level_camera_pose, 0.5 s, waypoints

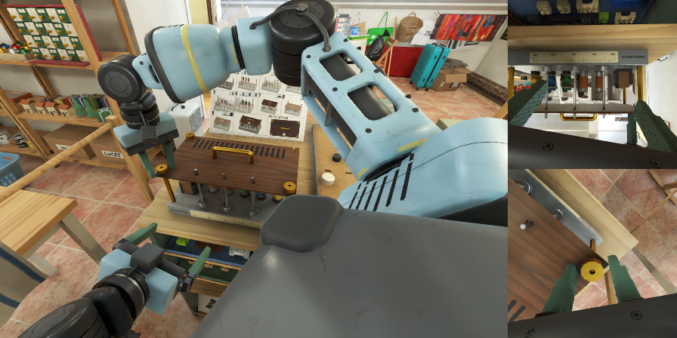R -224 328 396, 2 100 -1, -72 1 -69, 40. L -150 377 227, 21 45 87, -92 -20 33, 110. Base. Head -55 40. Camera 1332, 0 64 77, 100 0 0
R444582349502600499428501431040 L463594307521545587408480533110 B500500500 E500500

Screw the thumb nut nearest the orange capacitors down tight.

R444582349502600499428501431000
